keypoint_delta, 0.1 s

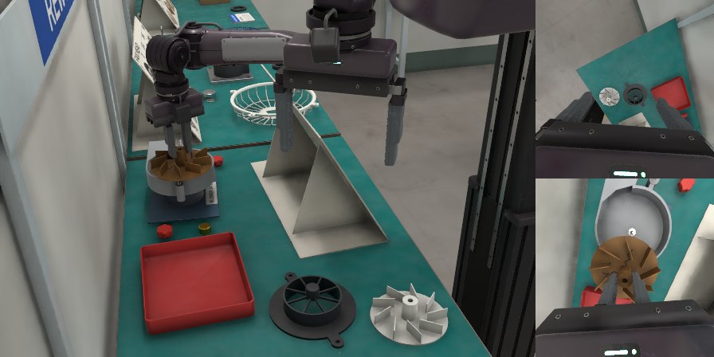R -209 565 1111, 0 100 0, 84 0 54, 24. L 67 306 595, 0 100 0, -94 0 34, 110. Base. Camera 1514, -2 50 86, 100 4 0

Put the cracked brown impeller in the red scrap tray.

R510501444523500511479500488 L500500500501500499501500499 B500500500
